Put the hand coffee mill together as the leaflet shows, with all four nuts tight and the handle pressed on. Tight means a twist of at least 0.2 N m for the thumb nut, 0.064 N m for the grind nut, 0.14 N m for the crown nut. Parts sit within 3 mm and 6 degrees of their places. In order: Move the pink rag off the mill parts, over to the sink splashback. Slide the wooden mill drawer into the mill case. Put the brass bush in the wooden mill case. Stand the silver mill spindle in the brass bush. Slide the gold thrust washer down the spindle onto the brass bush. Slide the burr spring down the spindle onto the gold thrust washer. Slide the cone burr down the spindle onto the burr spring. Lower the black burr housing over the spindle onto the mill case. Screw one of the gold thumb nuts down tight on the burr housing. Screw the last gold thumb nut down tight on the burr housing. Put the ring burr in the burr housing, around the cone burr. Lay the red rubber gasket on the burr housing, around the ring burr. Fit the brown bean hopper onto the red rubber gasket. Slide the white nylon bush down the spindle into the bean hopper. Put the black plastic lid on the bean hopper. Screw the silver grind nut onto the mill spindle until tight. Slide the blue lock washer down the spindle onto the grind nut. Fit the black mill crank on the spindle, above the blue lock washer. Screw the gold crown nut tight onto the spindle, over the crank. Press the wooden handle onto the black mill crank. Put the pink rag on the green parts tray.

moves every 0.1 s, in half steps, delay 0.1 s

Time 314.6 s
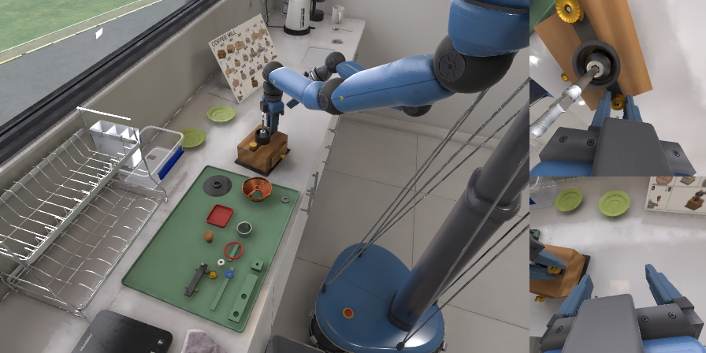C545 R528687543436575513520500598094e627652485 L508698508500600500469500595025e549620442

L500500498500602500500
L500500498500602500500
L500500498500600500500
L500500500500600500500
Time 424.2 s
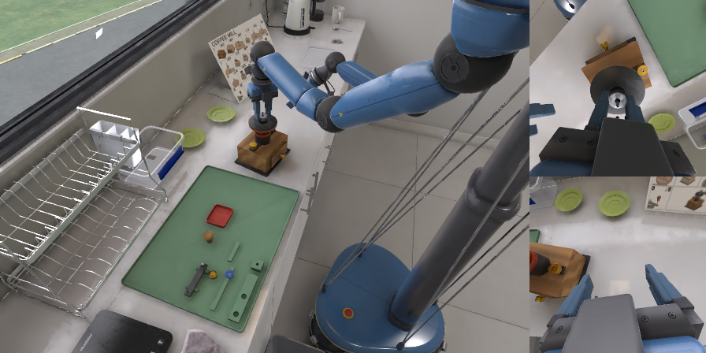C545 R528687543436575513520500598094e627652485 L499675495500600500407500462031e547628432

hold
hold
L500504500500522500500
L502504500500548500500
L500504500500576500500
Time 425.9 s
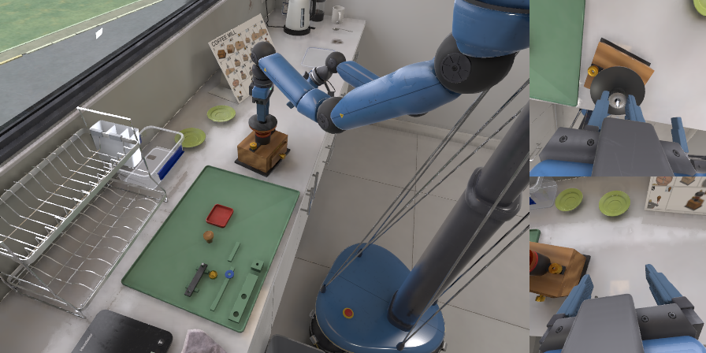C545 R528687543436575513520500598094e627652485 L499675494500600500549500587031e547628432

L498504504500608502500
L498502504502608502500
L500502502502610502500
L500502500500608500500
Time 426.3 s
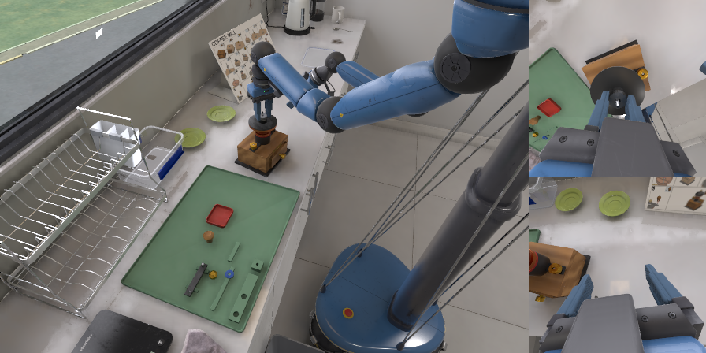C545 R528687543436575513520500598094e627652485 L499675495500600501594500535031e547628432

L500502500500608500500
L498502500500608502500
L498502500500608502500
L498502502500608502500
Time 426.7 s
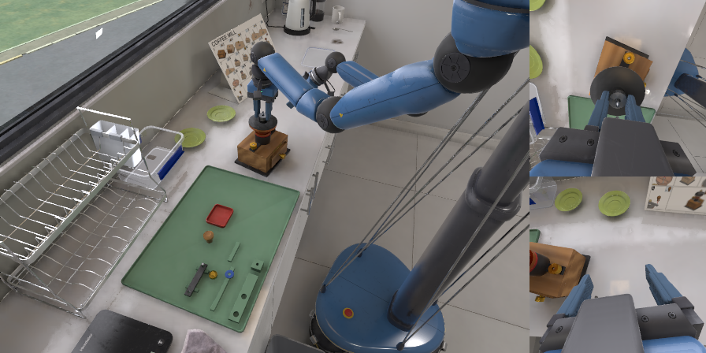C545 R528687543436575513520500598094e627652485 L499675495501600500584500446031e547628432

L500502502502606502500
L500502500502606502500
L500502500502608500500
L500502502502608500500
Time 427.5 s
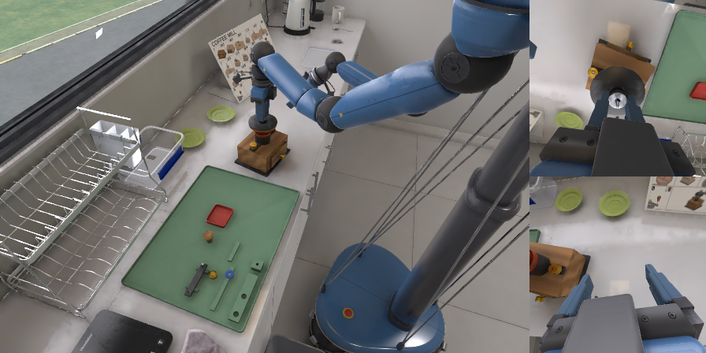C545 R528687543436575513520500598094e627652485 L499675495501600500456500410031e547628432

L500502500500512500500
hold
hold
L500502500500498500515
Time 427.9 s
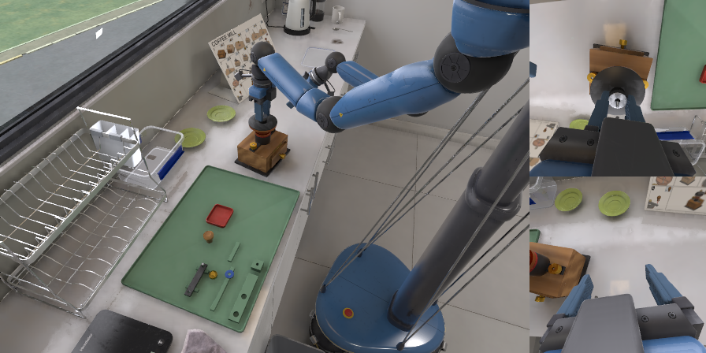C545 R528687543436575513520500598094e627652485 L499675495501600500443500418031e547628432

L500502500500498500512
hold
hold
hold
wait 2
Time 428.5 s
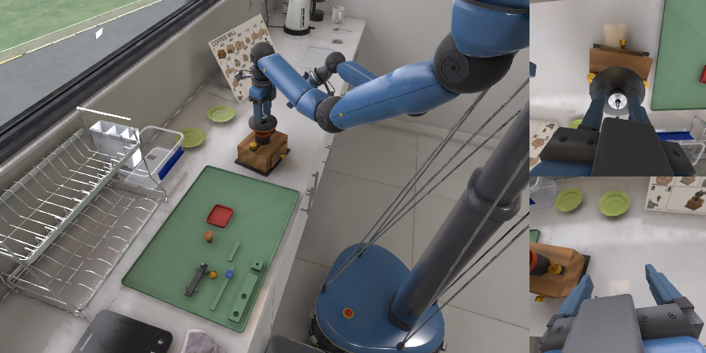C545 R528687543436575513520500598094e627652485 L499676495501600500443500418043e547628432

hold
L502500500
L502504500500496500500
L502504500500478500500
L500500500500454500500
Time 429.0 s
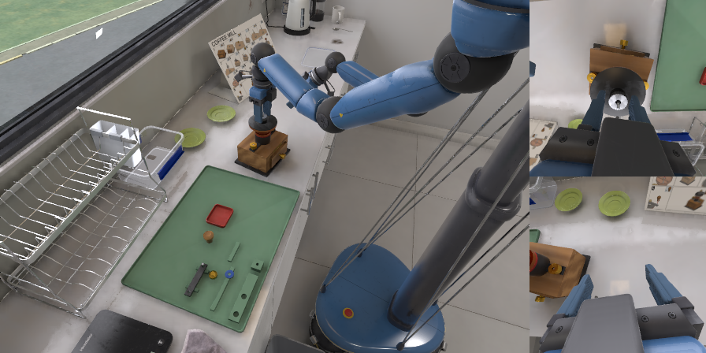C545 R528687543436575513520500598094e627652485 L499676495501600500446500416043e547628432

L500498500500426500500
L500498500500404500500
L500500500500394500500
L500500500500392500500
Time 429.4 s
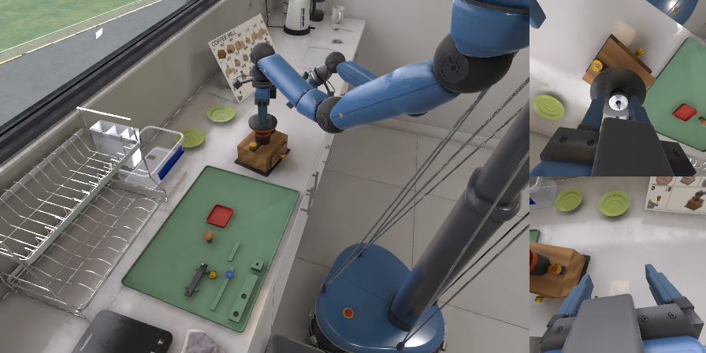C545 R528687543436575513520500598094e627652485 L499676495501600500514500401043e547628432

L500500498500392500500
L500498498500394500500
L500498500500394500500
L500500500500392500500
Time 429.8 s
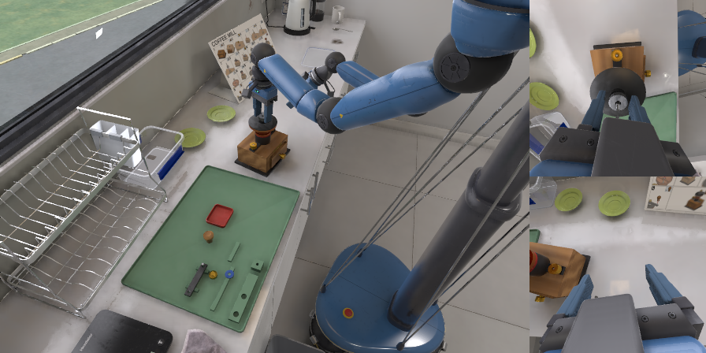C545 R528687543436575513520500598094e627652485 L499676495500600501575500434043e547629431

L500500500500392500500
L502500500500392498500
L502500500500394498500
L500500500500394500500
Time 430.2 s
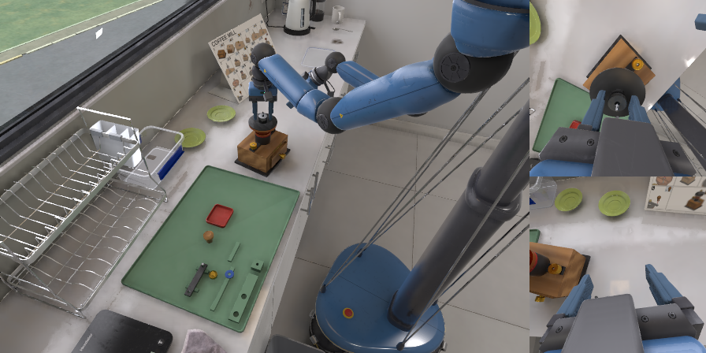C545 R528687543436575513520500598094e627652485 L499676495500600501598500520043e547629432

L500498500500392500500
L500498500500392500500
L500500500500394498500
L500500500500394498500
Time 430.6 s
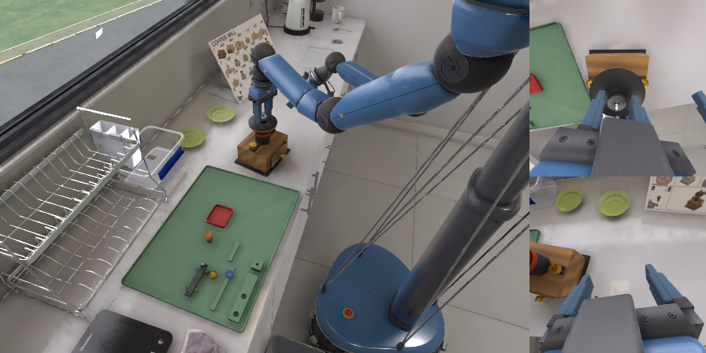C545 R528687543436575513520500598094e627652485 L499676495500600501561500579043e547629432

L498498500500392500500
L500498500500392500500
L500500500500392500500
L500500500500394500500
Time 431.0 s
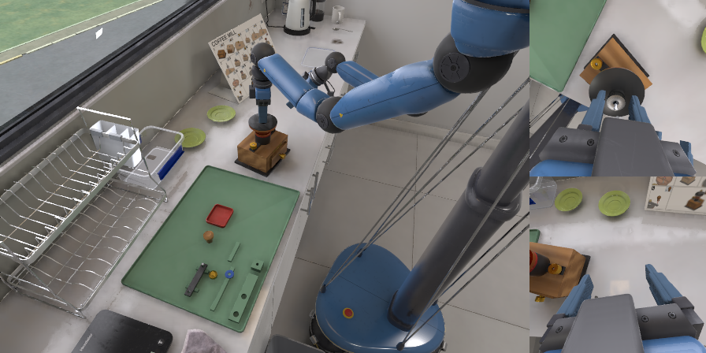C545 R528687543436575513520500598094e627652485 L499676495500600500485500599043e547628432

L500500500500392500500
L502500500500392500500
L502500500500394500500
L500498498500394500500
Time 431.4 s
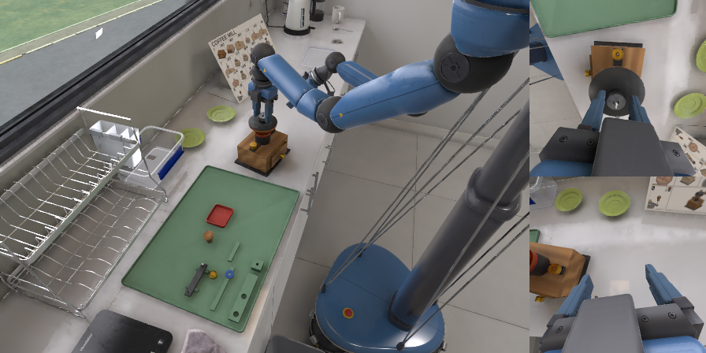C545 R528687543436575513520500598094e627652485 L499676495500600500412500548043e547628432

L500498498500392500500
L500498500500396500500
L500500500500416500500
L500500500500438500500
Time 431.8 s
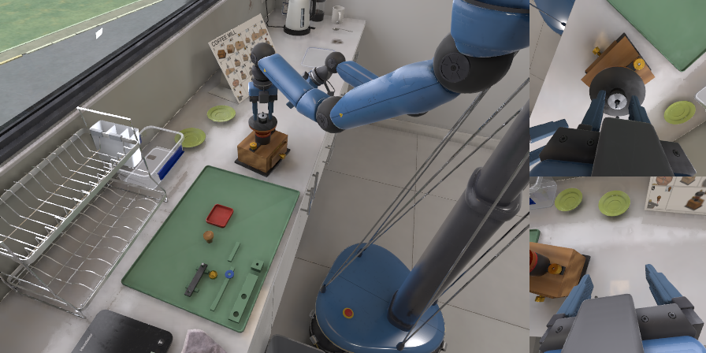C545 R528687543436575513520500598094e627652485 L499676495500600500402500482043e547628432

L500500498500466500500
hold
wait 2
L500498500500500500460
L500500500500500500460
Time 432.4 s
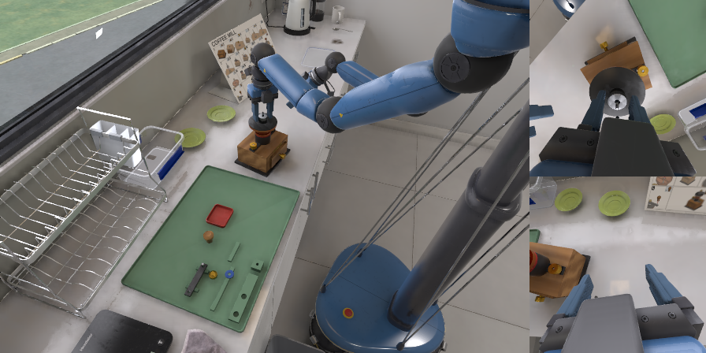C545 R528687543436575513520500598094e627652485 L499676494500600500408500462043e547628432

L500500500500500500460
L502500500500500500464
hold
hold
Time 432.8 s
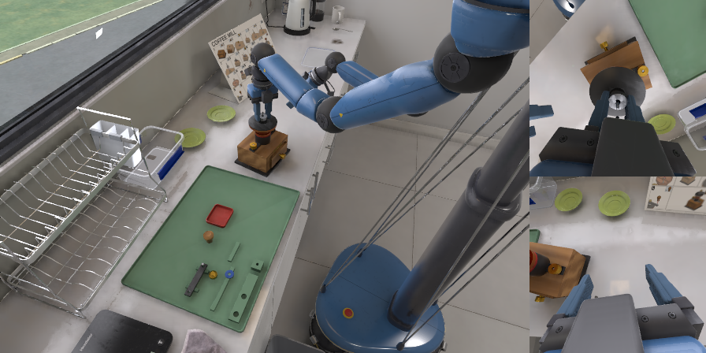C545 R528687543436575513520500598094e627652485 L499676495500600500408500462031e547628432

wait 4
L500500500
L500500500502504500500
L500500500502524500500
L500500500500548500500
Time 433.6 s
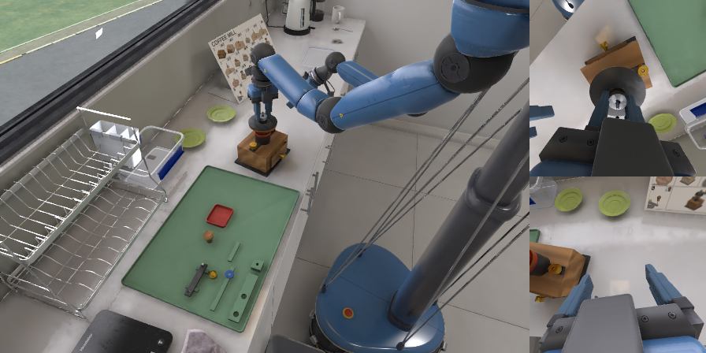C545 R528687543436575513520500598094e627652485 L499676495500600500406500465031e547629432

L500500500500574500500
L500502500500596500500
L500502500500604500500
L500502500500606500500
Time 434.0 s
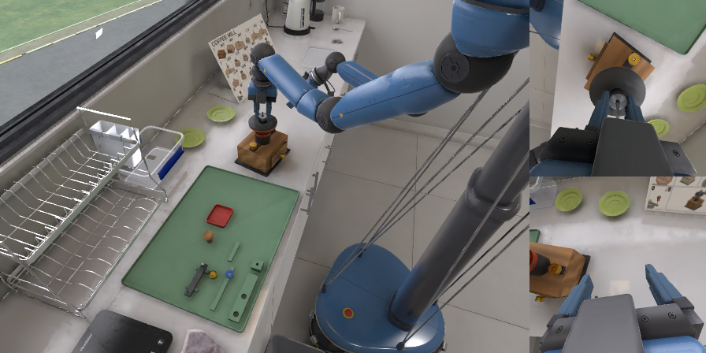C545 R528687543436575513520500598094e627652485 L499676495500600500403500525031e547628432

L498502500500608500500
L498500500500608500500
L498500500502606502500
L498500502502608502500
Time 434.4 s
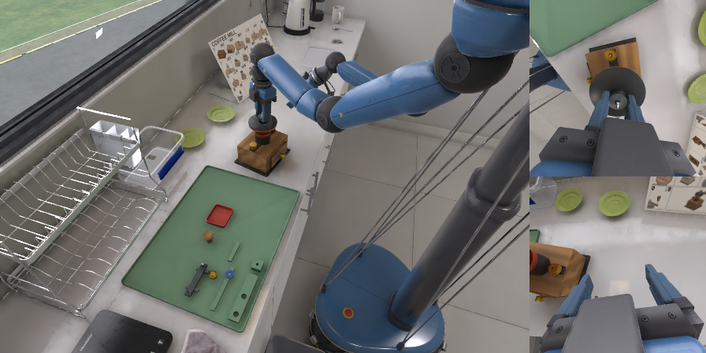C545 R528687543436575513520500598094e627652485 L499676495500600500451500587031e547628432

L500500502500608500500
L500500500500608500500
L500500500502606500500
L500500500502606500500
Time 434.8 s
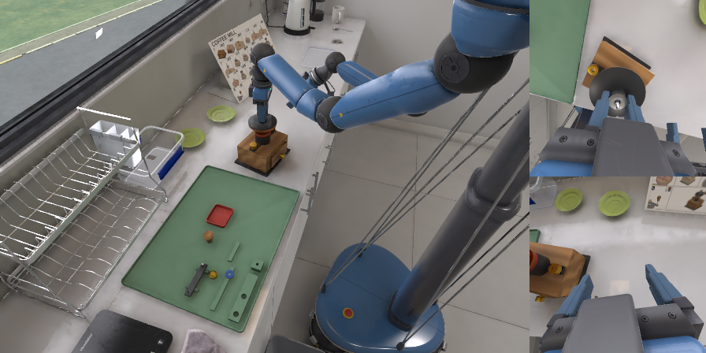C545 R528687543436575513520500598094e627652485 L499676495500600500530500595031e547628432

L500500500500608502500
L500500500500608502500
L498500500500608500500
L498500500500606500500
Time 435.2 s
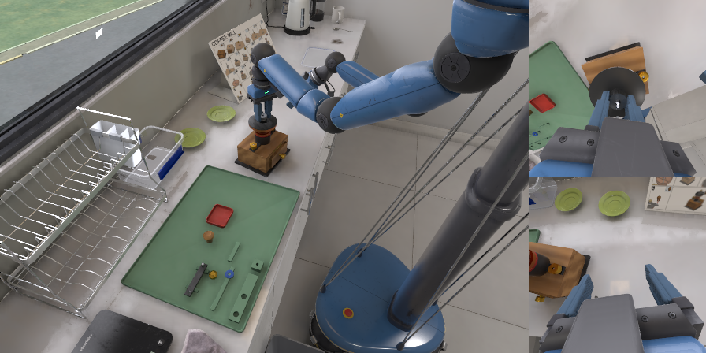C545 R528687543436575513520500598094e627652485 L499676495500600501590499543031e547629432

L498500500500606502500
L498500500502608502500
L500500502502608502500
L500500502502608502500
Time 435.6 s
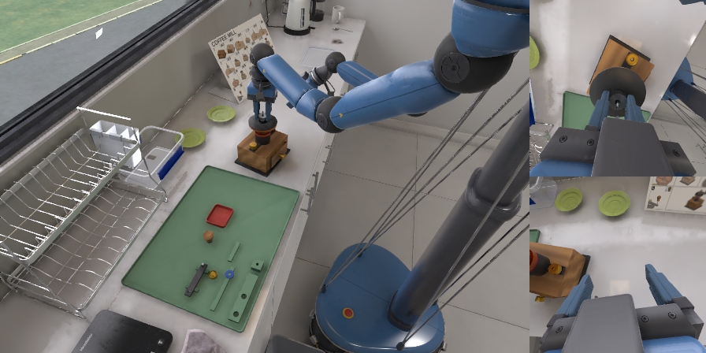C545 R528687543436575513520500598094e627652485 L499676495501600500589499455030e547628432

L500500502502608502500
L500500502502608502500
L500500502502608502500
L500500502502606502500
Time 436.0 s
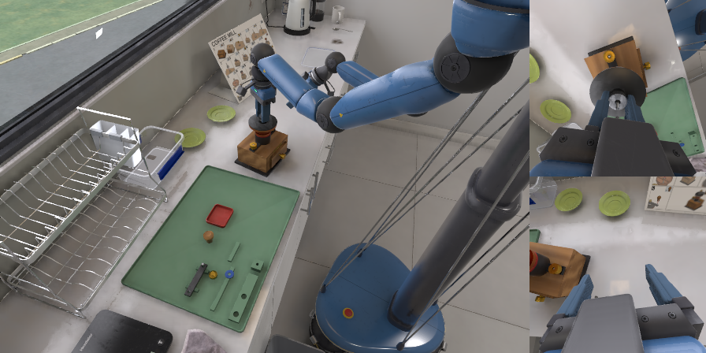C545 R528687543436575513520500598094e627652485 L499676495501600500538500407030e547628432

L500500502502606500500
L500500500500604500500
L500500500500586500500
L500500500500560500500
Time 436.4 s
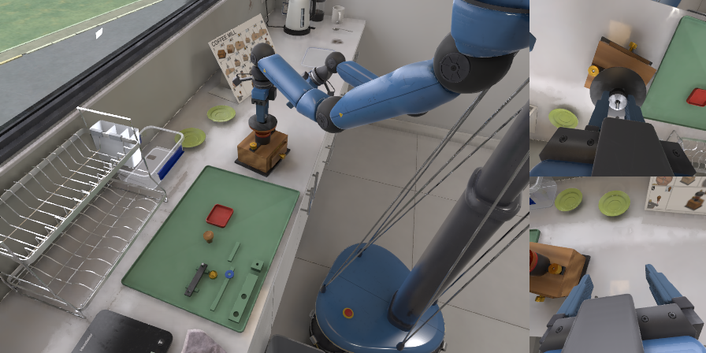C545 R528687543436575513520500598094e627652485 L499676495500600500462500407030e547628432

L500500500500532500500
hold
hold
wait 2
L500500498500500500515
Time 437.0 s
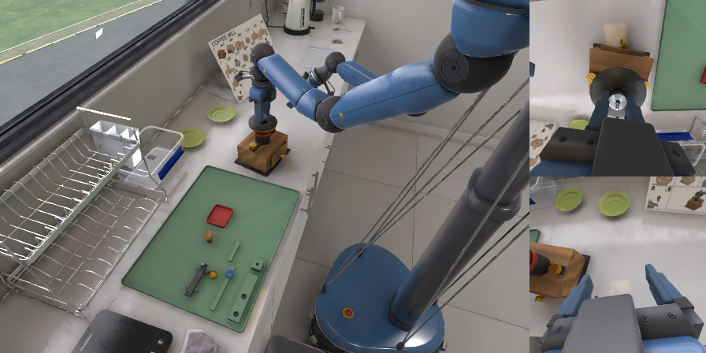C545 R528687543436575513520500598094e627652485 L499676495501600500444500417030e547628432

L500500498500500500513
hold
L500500500
hold
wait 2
